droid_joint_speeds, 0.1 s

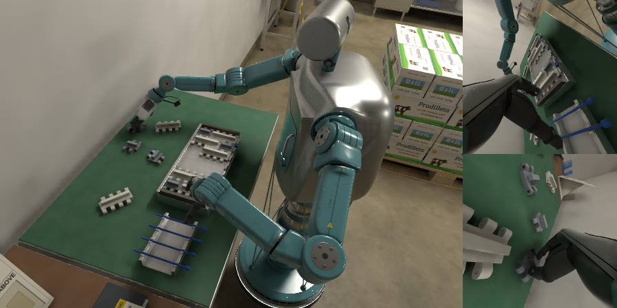R joints 59 15 -29 47 55 -50 -80, 713 -207 28, 51 -19 -84, 34 94 -1, 10, tips 15 29 125, 16 65 125, 7 43 74. L joints 29 68 -23 120 91 -61 -65, 440 272 127, 42 1 -91, 0 100 1, 96, tips 15 12 123, 21 -106 124, 4 -106 125. Torso joints 315. Base. Camera 370 902 911, -4 -74 -67, -100 -2 8

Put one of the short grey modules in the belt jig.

[0.00, 0.00, 0.00, 0.00, 0.00, 0.00, 0.00, 0.96, 0.000, 0.020, 0.000, 0.000, -0.020, 0.000, 0.000, 0.000, 0.000, 0.00, 0.00, 0.00, 0.00, 0.00, 0.00, 0.00, 0.00, 0.000, 0.000, 0.000, 0.000, 0.000, 0.000, 0.000, 0.000, 0.000, 0.000, 0.000, 0.000, 0.00]
